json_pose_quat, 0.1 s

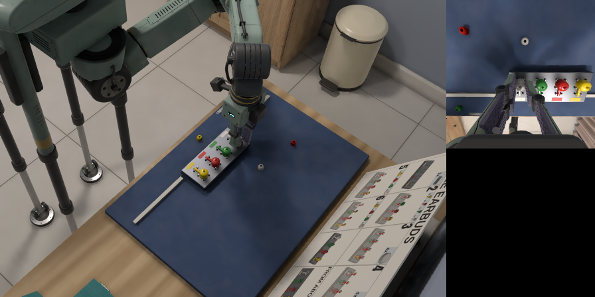R 588 74 57, 0 0 -100, -2 -100 0, 18. Base. Camera 932 -541 1006, -30 49 -82, 78 62 8
{"arm": {"position": [0.588, 0.074, 0.057], "rotation": [0.002, -1.000, 0.010, -0.002], "gripper": 0.018}, "base": [0.000, 0.000, 0.000]}

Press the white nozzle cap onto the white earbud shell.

{"arm": {"position": [0.588, 0.073, 0.055], "gripper": 0.012}}
